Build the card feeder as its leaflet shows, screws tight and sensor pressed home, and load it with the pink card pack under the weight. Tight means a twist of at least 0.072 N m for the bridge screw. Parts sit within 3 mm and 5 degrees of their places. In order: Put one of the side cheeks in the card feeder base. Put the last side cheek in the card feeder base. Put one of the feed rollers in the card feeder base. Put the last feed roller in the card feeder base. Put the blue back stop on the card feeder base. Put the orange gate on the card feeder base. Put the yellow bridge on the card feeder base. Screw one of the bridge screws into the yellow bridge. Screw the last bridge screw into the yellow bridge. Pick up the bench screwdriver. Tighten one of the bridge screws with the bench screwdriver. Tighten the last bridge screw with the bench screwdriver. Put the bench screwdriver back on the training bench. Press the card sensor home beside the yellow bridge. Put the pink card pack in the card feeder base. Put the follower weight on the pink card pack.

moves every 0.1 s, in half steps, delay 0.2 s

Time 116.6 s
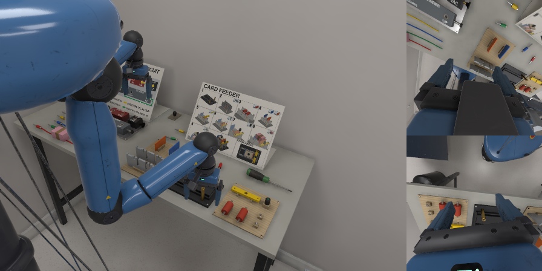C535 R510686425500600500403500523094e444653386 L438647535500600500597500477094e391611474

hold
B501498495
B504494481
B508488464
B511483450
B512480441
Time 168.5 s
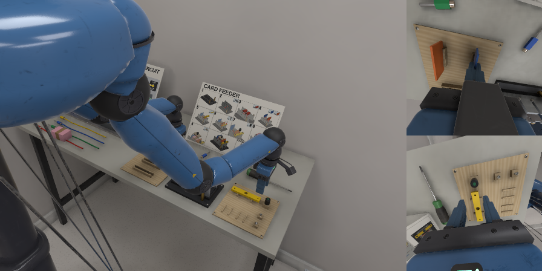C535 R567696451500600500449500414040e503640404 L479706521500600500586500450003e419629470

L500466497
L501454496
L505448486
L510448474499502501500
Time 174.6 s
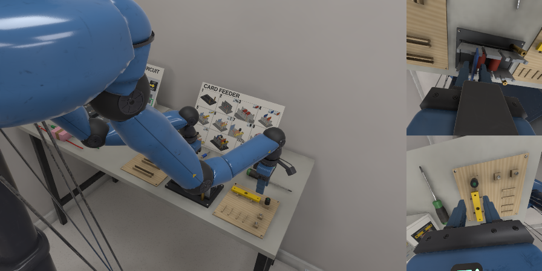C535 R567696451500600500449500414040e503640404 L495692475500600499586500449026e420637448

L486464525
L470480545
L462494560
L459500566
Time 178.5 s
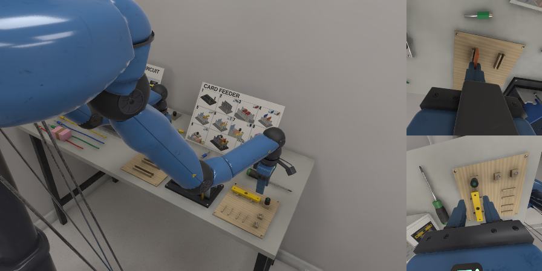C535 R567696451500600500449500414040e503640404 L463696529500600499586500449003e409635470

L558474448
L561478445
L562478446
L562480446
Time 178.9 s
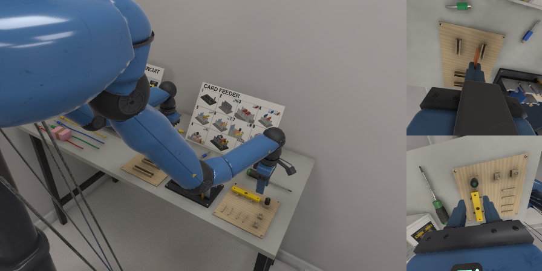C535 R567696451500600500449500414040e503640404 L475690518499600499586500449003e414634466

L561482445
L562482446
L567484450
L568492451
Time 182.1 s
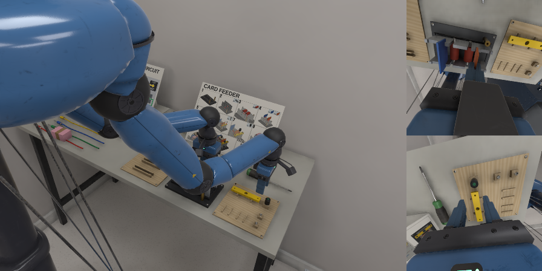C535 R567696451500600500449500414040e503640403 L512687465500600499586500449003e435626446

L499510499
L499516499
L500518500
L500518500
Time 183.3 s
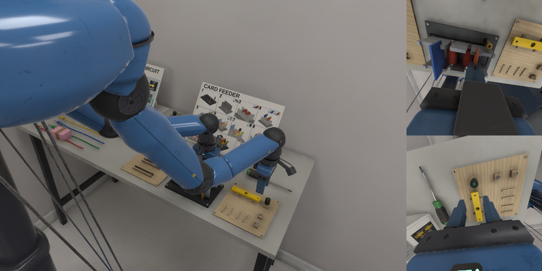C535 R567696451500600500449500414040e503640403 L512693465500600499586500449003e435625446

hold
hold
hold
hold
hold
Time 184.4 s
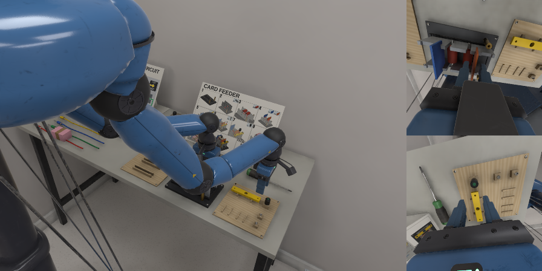C535 R567696451500600500449500414040e503640403 L512691465500600499586500449026e435626446

L479464538
L470476554
L465486563
L461490564
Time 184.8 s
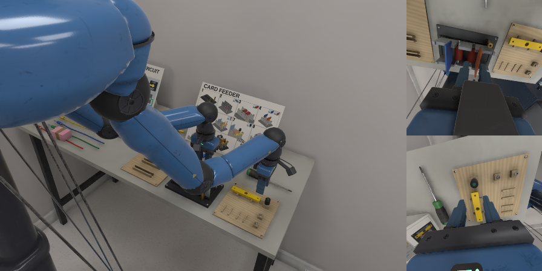C535 R567696451500600500449500414040e503640403 L509682470500600499586500449036e432628449

L462488566
L462490566
L462492566
L462490566
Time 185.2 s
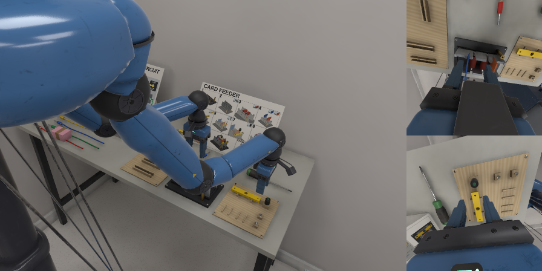C535 R567696451500600500449500414040e503640403 L501680485500600499586499449050e427630455

L462490566
L462490566
L465490563
L469490555
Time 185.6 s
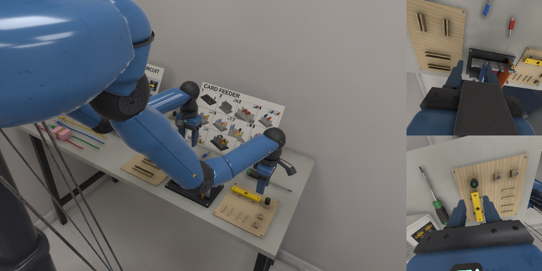C535 R567696451500600500449500414040e503640403 L493678499500600499586500449050e423630461

L473492545
L480496531
L490496518
L496498507
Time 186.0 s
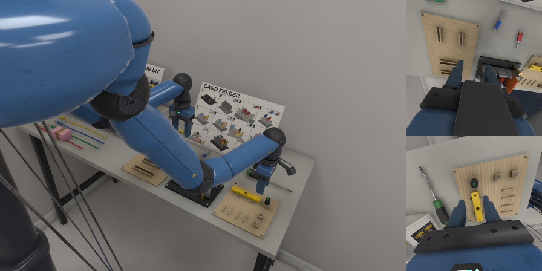C535 R567696451500600500449500414040e503640403 L486676511500600499586500449050e421630465

hold
hold
hold
hold
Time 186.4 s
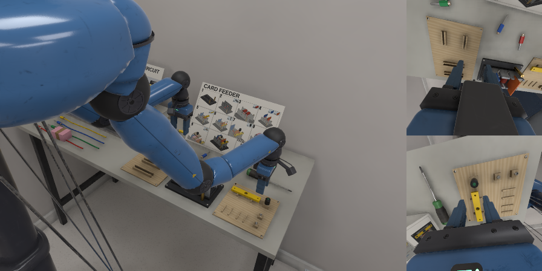C535 R567696451500600500449500414040e503640403 L485676512500600499586500449050e421629466

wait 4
R500502500
R499508499
R499516499
R497524500
R499532501
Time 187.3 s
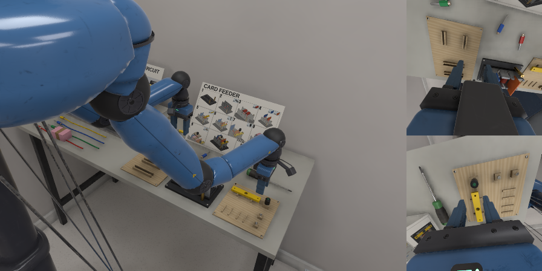C535 R567697451500600500449500414040e502640403 L485676512500600499586500449050e421630466

R500538500
R500540500
R499538499
R499534499
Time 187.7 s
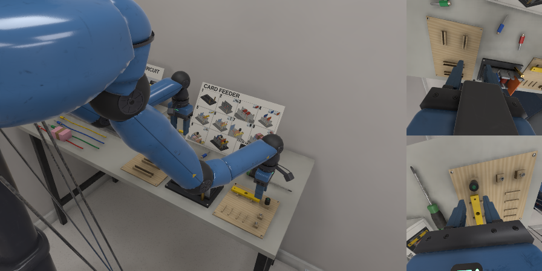C535 R567705451500600500449500414040e503640404 L485676512500600499586500449050e421630466

R499526499
R500518500
R500510500
hold
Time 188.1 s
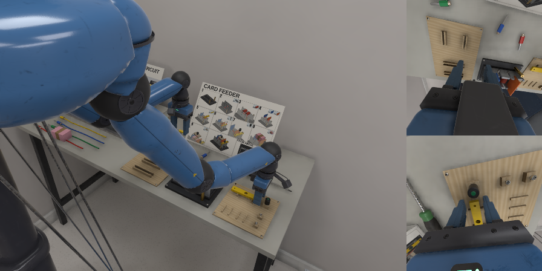C535 R566712451500600500449500414040e503639404 L485676512500600499586500449050e421630466

hold
hold
hold
R500500500500500500460
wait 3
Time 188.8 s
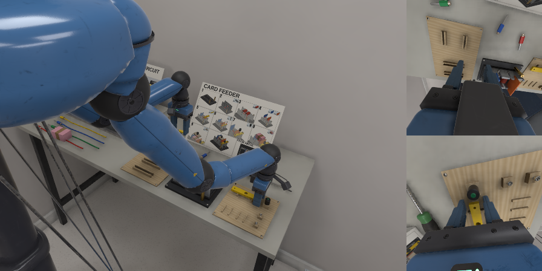C535 R567713451500600500449500414040e503639404 L485676512500600499586500449050e421630466

hold
hold
hold
hold
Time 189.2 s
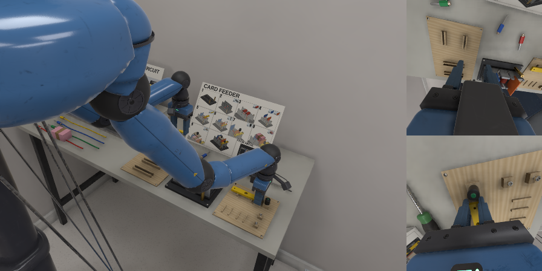C535 R567713451500600500449500414021e503639404 L485676512500600499586500449050e421630466

R500492500
R500484500
R499472499
R499462499
R499452499
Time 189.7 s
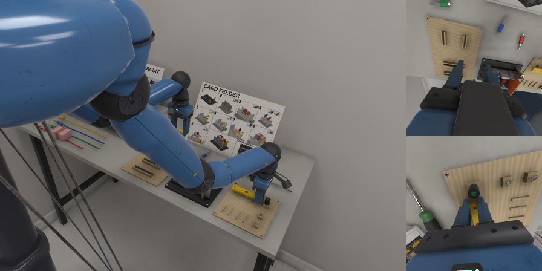C535 R567709451500600500449500414021e503640404 L485676512500600499586500449050e421630466

R499450499500502500500
R491460498500512500500
R483472495499524501500
R474484493499530501500
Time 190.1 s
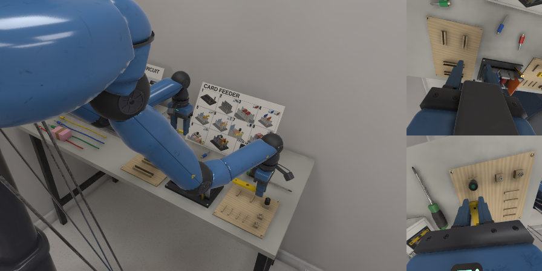C535 R566700451501600500446501416021e501641403 L485676512500600499586500449050e421629466

R470492492500534500500
R468494490500534500500
R470494492500534500500
R470494492500534500500
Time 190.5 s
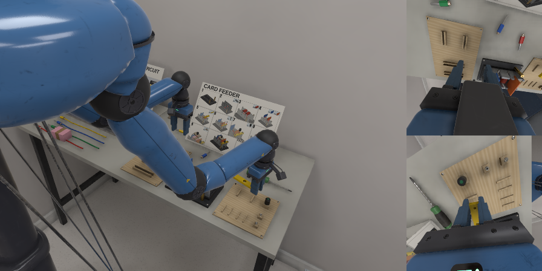C535 R560697449500600500427500432021e496644400 L485676512500600499586500449050e421629466

R470494492501534501500
R470494492501534501500
R470496492499534501500
R470494492499534501500
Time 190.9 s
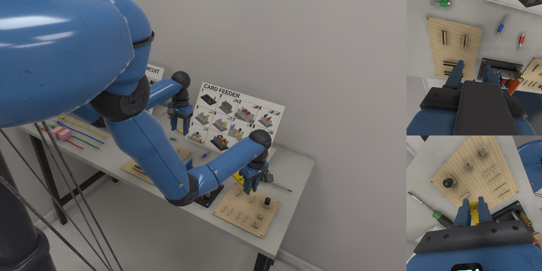C535 R553696447500600500412500453021e491646397 L485676512500600499586500449050e421629466

R470494492500534500500
R470494492500534500500
R470494492500534500500
R470494492500534500500
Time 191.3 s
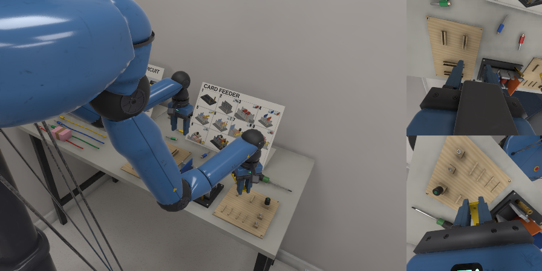C535 R547695445500600500402500478021e486648394 L485676512500600499586500449050e421629466

R470494492500534500500
R470496492500534500500
R471494493501534501500
R470494492500534503500
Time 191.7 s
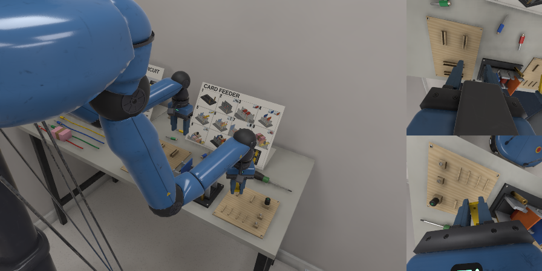C535 R540694443501600500400501504021e481650391 L485676512500600499586500449050e421629466

R470494492500534500500
R467496492500534500500
R464494495500532500500
R462496500500526500500
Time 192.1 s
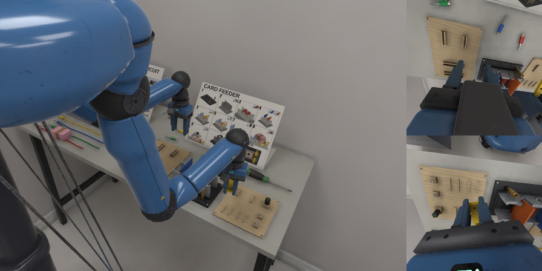C535 R533692442500600500405500530021e477651387 L485676512500600499586500449050e421629466

R458498508500520500500
R450500517500514500500
R443500524501508501500
R440500524501506501500
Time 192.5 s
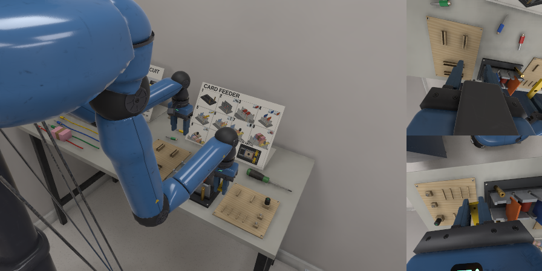C535 R524692443501600500411501546021e472652385 L485676512500600499586500449050e421629466

R443500524499508501500
R457506518
R472512510501504501500
R486514504
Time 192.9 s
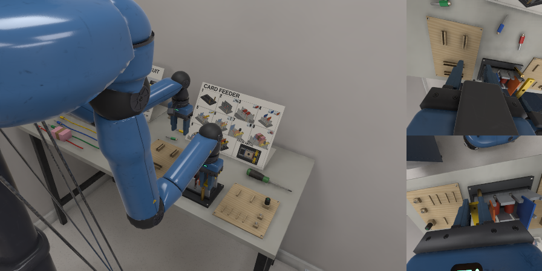C535 R512693448500600499413501550021e470652383 L485676512500600499586500449050e421629466

R496512502
hold
R500502500
hold
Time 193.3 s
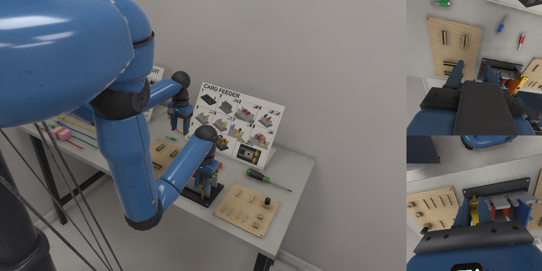C535 R510695449500600500414500551021e469653382 L485676512500600499586500449050e421630466

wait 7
R503500500
R503502500
R500506500
R500508500
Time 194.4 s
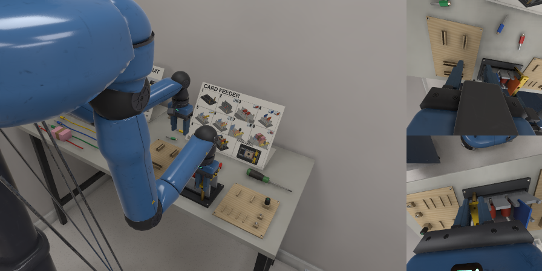C535 R511696449500600500414500551021e469653382 L485676512500600499586500449050e421630466

R499506499
R499504499
R500502500
hold
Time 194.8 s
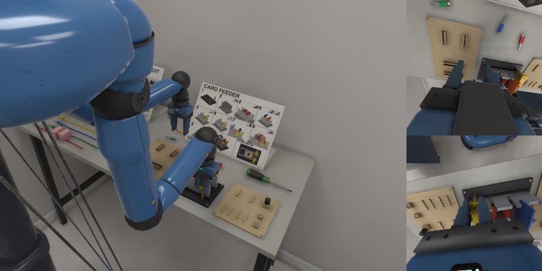C535 R511697449500600500414500551021e469653382 L485676512500600499586500449050e421630466

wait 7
R500500500
R499502499
hold
R500502500
